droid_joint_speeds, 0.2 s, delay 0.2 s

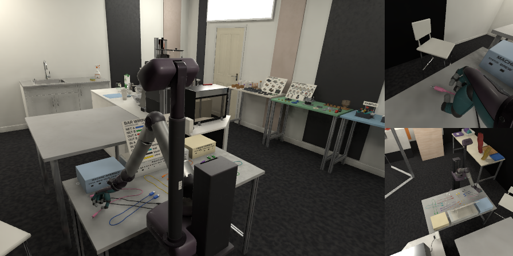R joints -1 51 19 109 -70 -22 62, 482 271 32, -24 40 -88, 86 52 0, 13, tips 17 27 107, 17 66 108, 7 43 74, -10 41 65, -22 40 58. Torso joints 705. Base. Camera -643 564 901, 73 -59 -34, -61 -79 4

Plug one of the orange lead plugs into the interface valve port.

[0.32, -0.20, -0.27, -0.02, -0.75, -0.36, 0.58, 0.87, 0.000, 0.000, 0.000, 0.000, 0.000, 0.000, 0.000, 0.000, 0.000, 0.000, 0.000, 0.000, 0.005, 0.000, -0.001, 0.000, 0.000, 0.000, 0.00]
